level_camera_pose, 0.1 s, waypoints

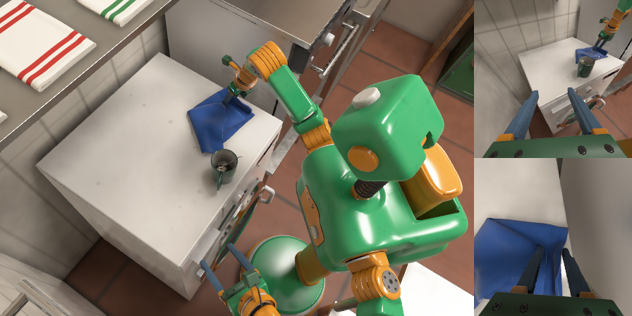R 55 961 761, -23 94 25, 73 0 69, 38. L 22 782 173, -46 53 71, 84 1 54, 60. Camera 1837, 7 88 48, 100 -8 0
R514740440477594525573500569038 L506695293454553571584501554060

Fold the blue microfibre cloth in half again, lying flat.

R515740442478594526572497570052 L506695293455552572585501553060
